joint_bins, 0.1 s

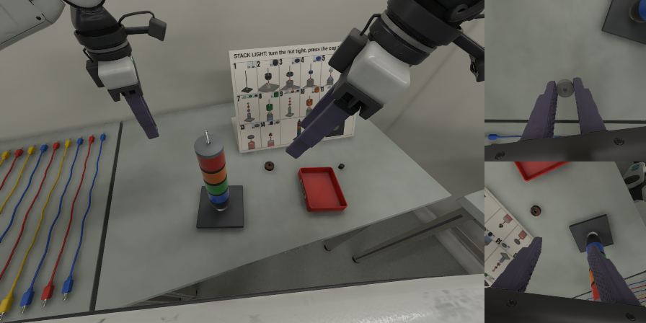R joints 87 50 -55 125 -78 98 21, 376 -136 244, 17 30 -94, -83 56 3, 68. L joints 95 36 -79 90 94 -104 -15, 496 181 180, 0 0 -100, -94 -35 0, 25. Torso joints 318. Base. Head -5 52. Camera 145 -6 479, 61 -5 -79, -9 -100 0

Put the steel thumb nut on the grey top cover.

125 135 127 127 125 129 128 126 137 126 124 130 135 128 131 39 129 128 128 128 128 128
